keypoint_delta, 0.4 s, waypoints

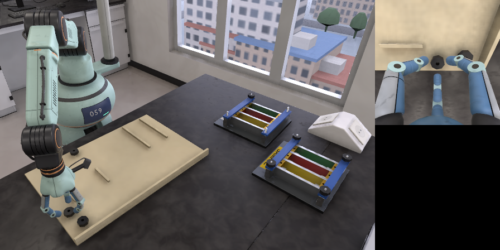R -353 690 555, 0 100 0, 26 0 -97, 40, tips 0 -28 146, 24 14 147, -24 14 146. Base. Camera 733, 0 58 82, 100 0 0

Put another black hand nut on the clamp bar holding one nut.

R500516500501500496499500504t500500499i500500500m500500500 B500500500
